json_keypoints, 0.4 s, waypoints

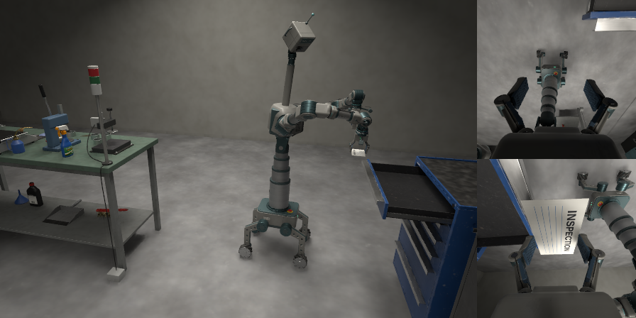R 512 -338 162, 0 30 -96, -100 0 0, 75. L 487 -52 235, 0 0 -100, 0 -100 0, 96. Base. Camera 315 -2258 776, -26 90 -35, 96 28 1
{"right": {"points": [512.0, -373.8, 276.2, 559.6, -338.4, 161.6, 464.6, -338.3, 161.6]}, "left": {"points": [487.2, -51.9, 355.2, 487.0, -109.7, 235.1, 486.9, 6.3, 235.3]}, "base": [0.0, 0.0, 0.000]}

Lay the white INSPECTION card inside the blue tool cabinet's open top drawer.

{"right": {"points": [511.6, -374.4, 276.1, 557.3, -338.9, 161.6, 466.3, -338.7, 161.5]}, "left": {"points": [486.7, -52.4, 355.3, 486.5, -110.2, 235.2, 486.5, 5.8, 235.4]}, "base": [76.1, -22.8, 0.026]}
